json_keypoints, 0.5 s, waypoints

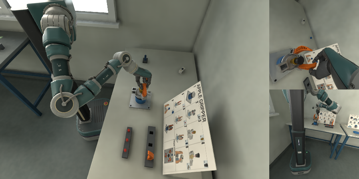R 429 -321 997, 4 -34 -94, 99 14 -1, 12, tips 15 27 125, 15 64 126, 7 45 64, -10 42 56, -22 41 52. Base. Camera 269 -827 1653, 12 60 -79, 98 -21 -1
{"arm": {"points": [424.0, -279.3, 1109.4, 412.8, -322.8, 996.9, 444.5, -318.3, 996.6], "thumb": [14.6, 27.2, 124.7], "index": [15.0, 63.7, 125.9], "middle": [6.9, 45.0, 63.5], "ring": [-10.0, 42.0, 56.5], "little": [-21.9, 41.2, 51.5]}, "base": [0.0, 0.0, 0.000]}

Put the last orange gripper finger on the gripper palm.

{"arm": {"points": [422.5, -351.4, 1126.6, 397.9, -380.9, 1010.8, 439.4, -393.1, 1013.2], "thumb": [14.6, 20.2, 124.7], "index": [14.5, 73.5, 125.9], "middle": [6.7, 43.9, 71.1], "ring": [-9.9, 40.8, 62.8], "little": [-21.1, 39.5, 57.8]}, "base": [0.1, -0.1, 0.000]}
